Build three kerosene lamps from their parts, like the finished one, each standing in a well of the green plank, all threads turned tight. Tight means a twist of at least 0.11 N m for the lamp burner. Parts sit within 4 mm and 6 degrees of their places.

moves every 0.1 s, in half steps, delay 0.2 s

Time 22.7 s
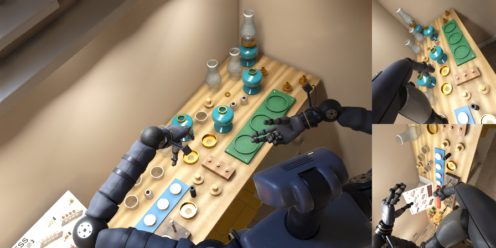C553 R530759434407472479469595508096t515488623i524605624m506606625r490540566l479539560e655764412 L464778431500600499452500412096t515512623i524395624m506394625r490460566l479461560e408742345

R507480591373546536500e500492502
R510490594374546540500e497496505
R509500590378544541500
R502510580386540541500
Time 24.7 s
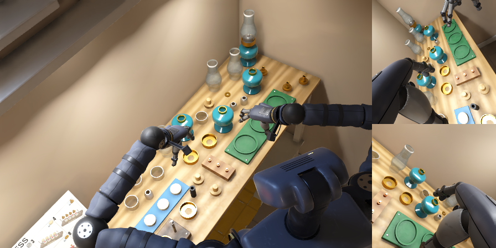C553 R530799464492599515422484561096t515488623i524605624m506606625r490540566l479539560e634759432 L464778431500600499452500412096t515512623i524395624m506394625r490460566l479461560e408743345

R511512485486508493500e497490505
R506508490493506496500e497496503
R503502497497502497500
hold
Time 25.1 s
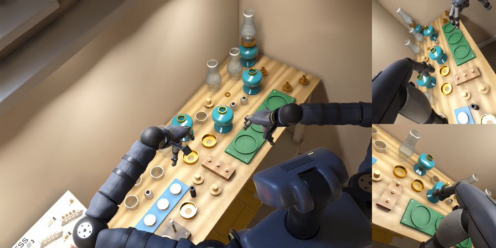C553 R534803459499600501427499569096t515488623i524605624m506606625r490540566l479539560e633756433 L464778431500600499452500412096t515512623i524395624m506394625r490460566l479461560e408743345

hold
hold
B500500496
B500500488
B500500476
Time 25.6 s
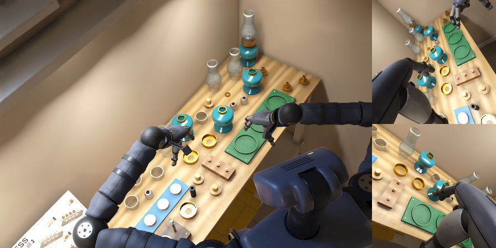C553 R534803459500600500427500569096t515488623i524605624m506606625r490540566l479539560e632756434 L464778431500600499452500412096t515512623i524395624m506394625r490460566l479461560e408742345

B500500464
R506500501 L505500503 B500500454
B500500446
B500500439
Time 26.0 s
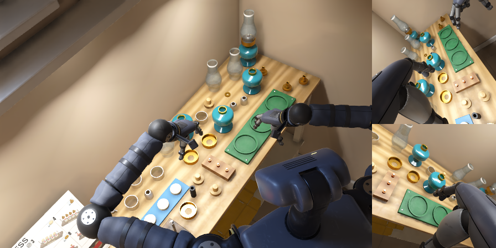C553 R545803459501600500433500575096t515488623i524605624m506606625r490540566l479539560e639756428 L473778437500600500445500416096t515512623i524395624m506394625r490460566l479461560e409742354

L502500500 B500500433
L501500498502502500500 B500500428
R502500500500502500500 B500500425
L502498500 B500500424
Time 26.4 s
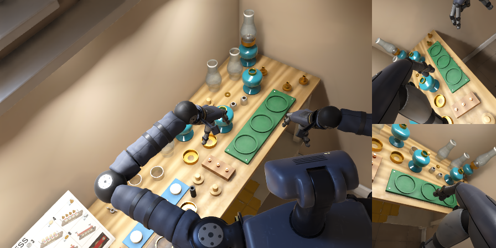C553 R571803457500600500449500586096t515488623i524605624m506606625r490540566l479539560e657756408 L497778450500600500430500429096t515512623i524395624m506394625r490460566l479461560e417743379

B500500424
B500500426
B500500430
B500500435
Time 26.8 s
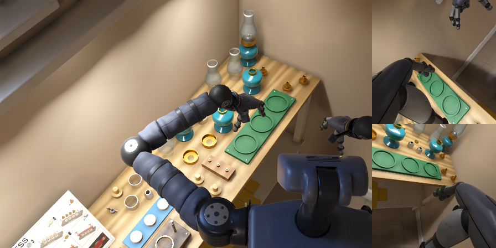C553 R602803447500600500472500596096t515488623i524605624m506606625r490540566l479539560e673756380 L527778458500600500415500448096t515512623i524395624m506394625r490460566l479461560e433743408

B500500442
L498500499 B500500450
B500500459
R496500501 L496500501500498500500 B500500469
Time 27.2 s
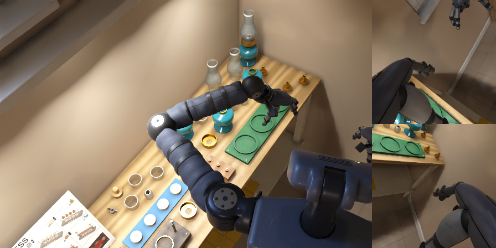C553 R624803434500600500491500600096t515488623i524605624m506606625r490540566l479539560e681756353 L553778459500600500406500465096t515512623i524395624m506394625r490460566l479461560e452743429

B500500480
R496500501500498500500 L496500501 B500500491
R496498501 L496500501 B504500498
L496500501 B512500501
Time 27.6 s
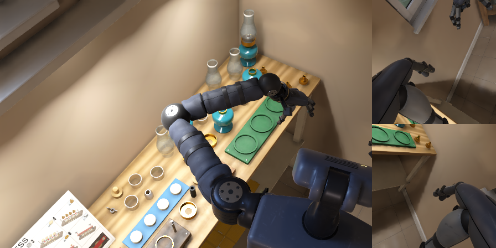C553 R633803427500600500499500600096t515488623i524605624m506606625r490540566l479539560e683756340 L564778458500600500404500473096t515512623i524395624m506394625r490460566l479461560e463743438

B521500501
B531500501
B540500500
R504504507 B547500500
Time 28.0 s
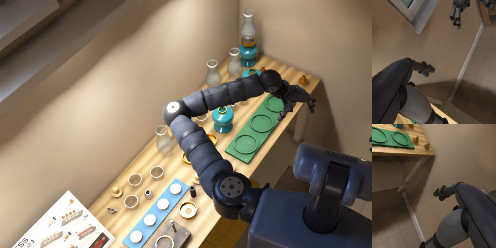C553 R634803432500600500498500600096t515488623i524605624m506606625r490540566l479539560e685756344 L566778463500600501404501473096t515512623i524395624m506394625r490460566l479461560e465743442

B553500500
B559500500
B563500500
B565500500
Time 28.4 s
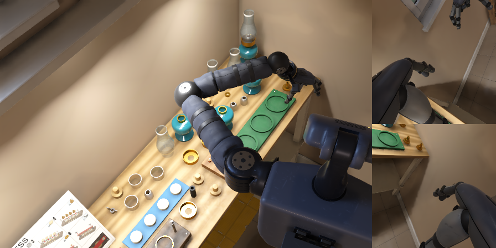C553 R644803453500600500498500600096t515488623i524605624m506606625r490540566l479539560e694756362 L575778484500600500404500473096t515512623i524395624m506394625r490460566l479461560e473743461

B566500500
B565500500
B563500501
B560500501
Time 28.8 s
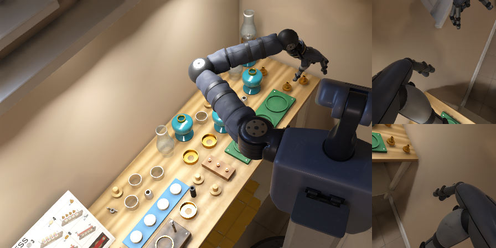C553 R656803480500600500498500600096t515488623i524605624m506606625r490540566l479539560e705756389 L587778511500600500404500473096t515512623i524395624m506394625r490460566l479461560e485743487

B556500500
B549500500
B542500500
B534500500
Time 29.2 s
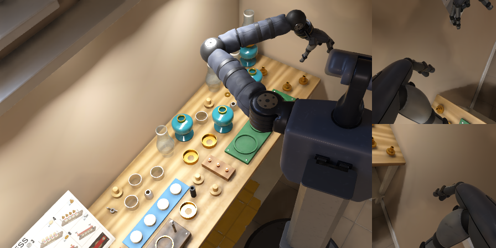C553 R666803504500600500498500600096t515488623i524605624m506606625r490540566l479539560e716756413 L598779535500600500404500473096t515512623i524395624m506394625r490460566l479461560e496743512

B525500500
B515500500
hold
B501500504
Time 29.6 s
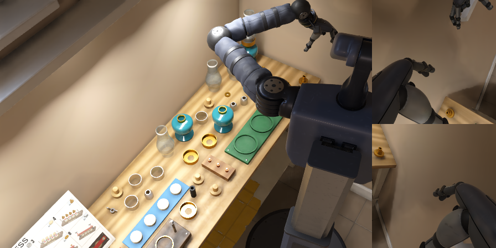C553 R672804517500600500498500600096t515488623i524605624m506606625r490540566l479539560e723756428 L604779548500600500404500472096t515512623i524395624m506394625r490460566l479461560e502743526

B500500512
B500500521
R499502504 B500500530
R497502505 L497502505 B500500538
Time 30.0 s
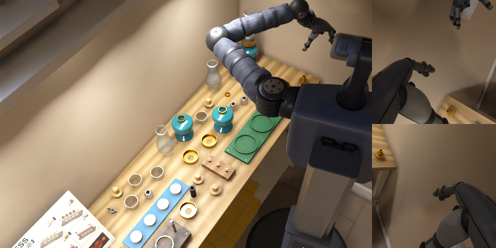C553 R670803518500600500496500600096t515488623i524605624m506606625r490540566l479539560e723756431 L601778547500600500405500470096t515512623i524395624m506394625r490460566l479461560e501743526

L496500501 B500500545
B500500551
R498498499 L497498497 B500500558
B500500564
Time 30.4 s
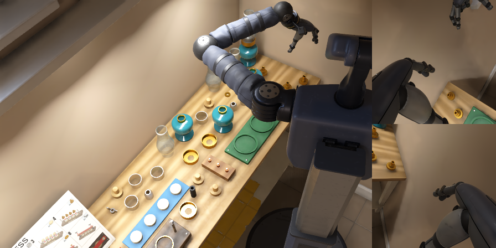C553 R656803529500600500484500599096t515488623i524605624m506606625r490540566l479539560e721756447 L584778549500600500409500459096t515512623i524395624m506394625r490460566l479461560e489743516

B500500568
B500500572
B500500576
B500500578
